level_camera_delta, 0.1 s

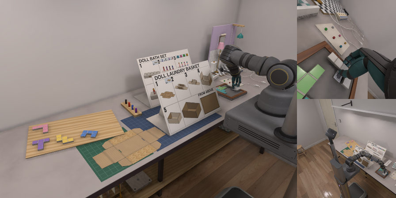R 607 602 1351, 2 100 -2, 79 0 62, 18, tips 13 23 104, 18 54 105, 3 54 105. Base. Camera 636, 1 46 89, 100 -1 0

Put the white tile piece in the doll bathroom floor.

R500500500500500500485t499503500i500498499m500498500
